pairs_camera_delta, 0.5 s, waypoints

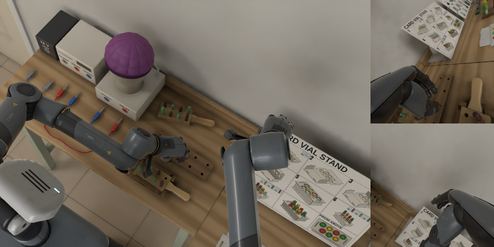R 192 46 1069, -9 41 91, 53 -75 39, 96, tips 17 -13 122, 29 106 123, 6 107 125, -18 107 121. L -35 117 1417, -2 39 92, -96 25 -12, 16, tips 17 -31 123, 25 -63 124, 6 -64 124, -13 -41 64. Camera 1439, 9 -41 -91

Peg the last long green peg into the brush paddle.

R: position x=+0 y=+0 z=+0 | L: position x=+32 y=-49 z=+32 rotation rx=-1.2 ry=-0.6 rz=+0.2 grip=+1 thumb thumb_x=+0 thumb_y=+0 thumb_z=+0 index index_x=+0 index_y=+0 index_z=+0 middle middle_x=+0 middle_y=+0 middle_z=+1 ring ring_x=+0 ring_y=+1 ring_z=+3
